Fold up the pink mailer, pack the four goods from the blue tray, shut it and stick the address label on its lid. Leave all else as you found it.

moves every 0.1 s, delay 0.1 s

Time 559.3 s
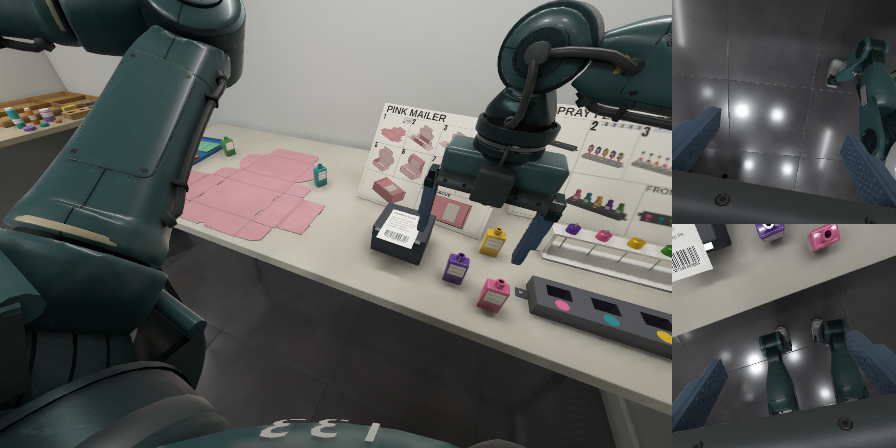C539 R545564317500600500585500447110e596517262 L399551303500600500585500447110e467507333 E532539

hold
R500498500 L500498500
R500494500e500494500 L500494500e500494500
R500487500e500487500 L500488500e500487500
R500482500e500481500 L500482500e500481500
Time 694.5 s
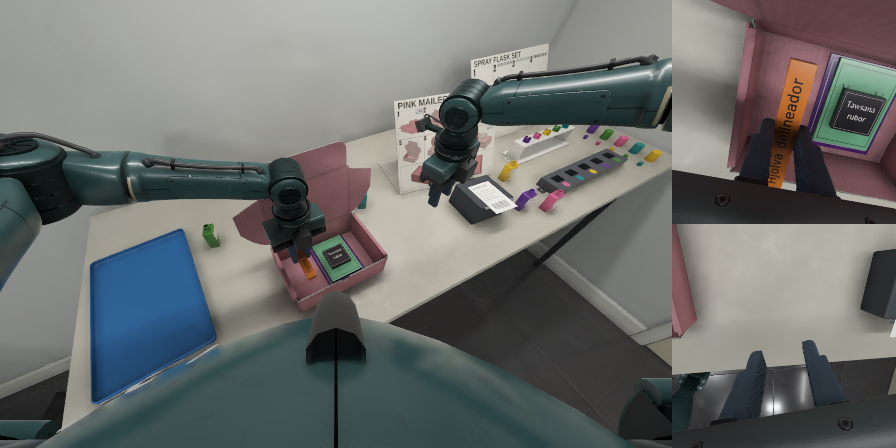C550 R559606355514599509576484563034e600526300 L481628332500600500588500548019e413552309 E500550

hold
L499511503
L498521506
L498528505
L499530503
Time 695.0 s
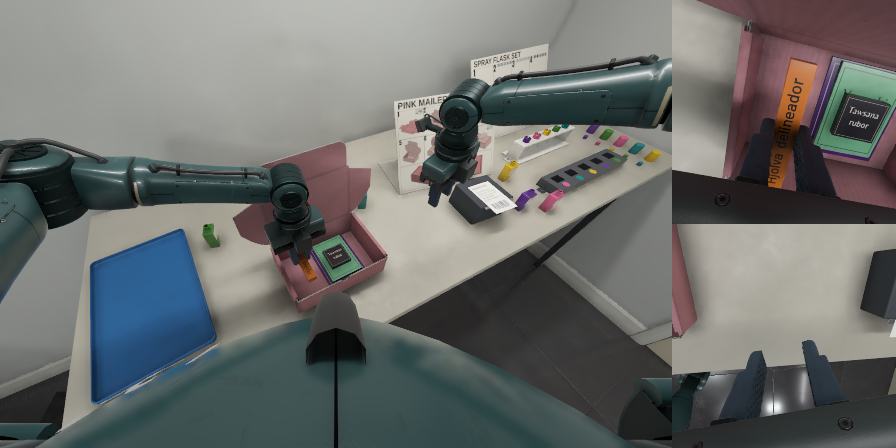C550 R559606355514599509576484563034e600526300 L481633333500600500588500547019e413555309 E500550

L499531501
L498529500
L499523499e504509499
L500516500
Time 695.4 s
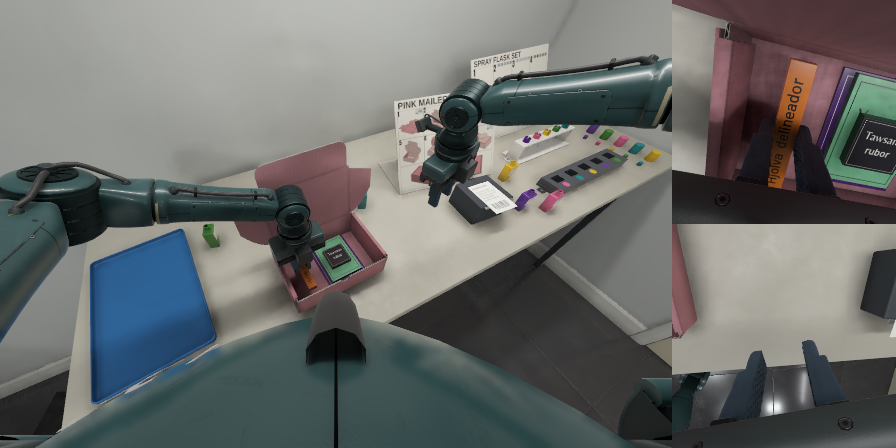C550 R559606355514599509576484563034e600526300 L480646334500600500588500547019e416562308 E500550

L500512500
L500510500
L500506500
hold
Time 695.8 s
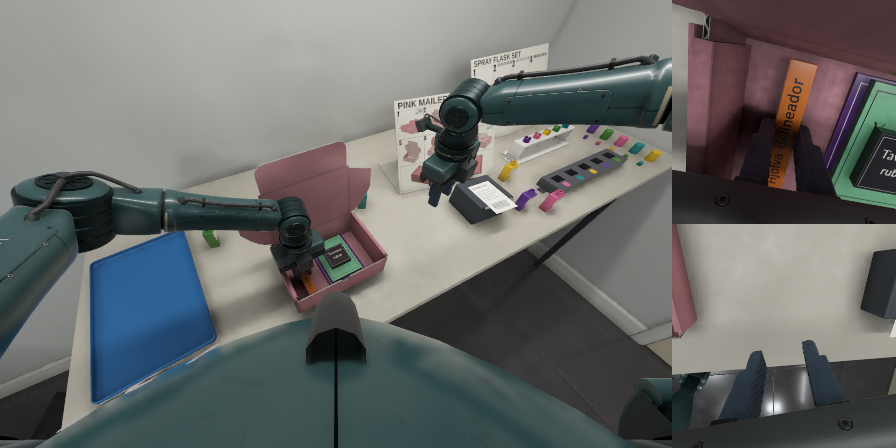C550 R559606355514599509576484563034e600526300 L480652334500600500588500548019e417565308 E500550

hold
hold
L500500500500500500515
L500500500500500500512
hold
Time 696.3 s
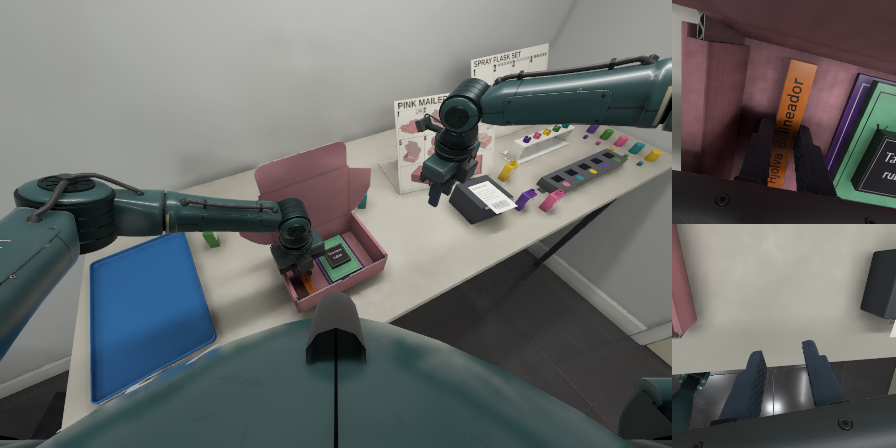C550 R559606355514599509576484563034e600526300 L480652334500600500588500547024e417565308 E500550

hold
L499493500
L499479500
L499467500
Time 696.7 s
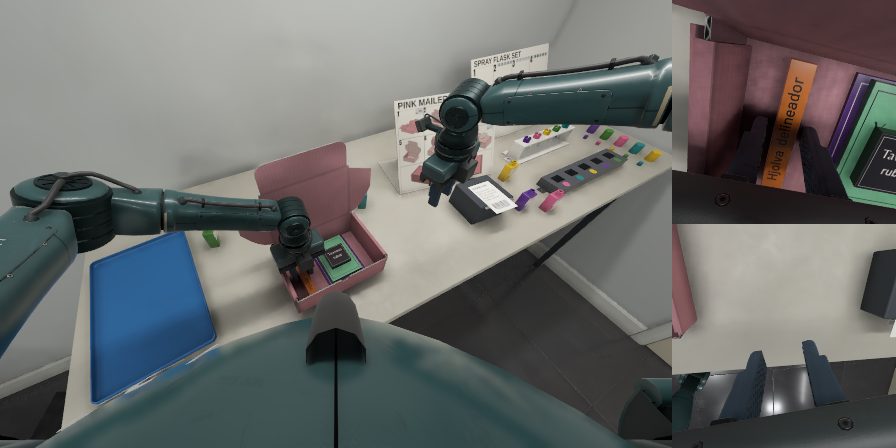C550 R559606355514599509576484563034e600526300 L480651334500600500588500547031e417564308 E500550

L500459499e490477502
L499458497e489476501
L498461494e490479500
L493469490500502501500e486481497
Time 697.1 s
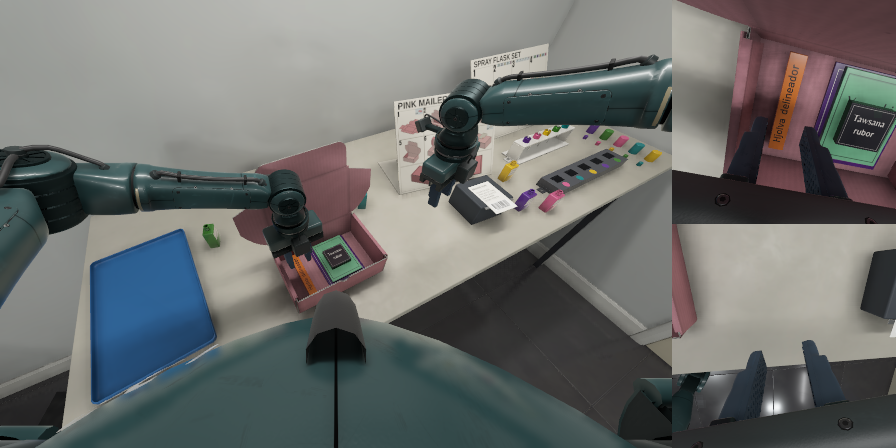C550 R559606355514599509576484563034e600526300 L480635333501600500588499547031e413556309 E500550

L488477487500506501500
L479483483500511502500
L468487478499517503500
L459490473499522503500
